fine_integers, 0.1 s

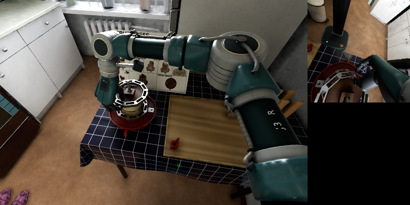R 487 144 171, 33 -14 -93, -84 41 -36, 14, tips 15 30 124, 24 59 125, 6 59 125, -10 43 56, -22 42 51. Base. Camera 132 2 597, 65 2 -76, 4 -100 0
48659,14438,17065,-15451,24545,-4416,1413,1524,2999,12429,2397,5906,12549,586,5918,12497,-1016,4333,5581,-2189,4187,5094,0,0,0

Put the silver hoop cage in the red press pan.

48684,14384,16674,-15431,24496,-4488,0,1723,5093,11727,2229,4987,12244,590,5150,12193,-1029,4362,5560,-2129,4114,5117,-2,-11,1
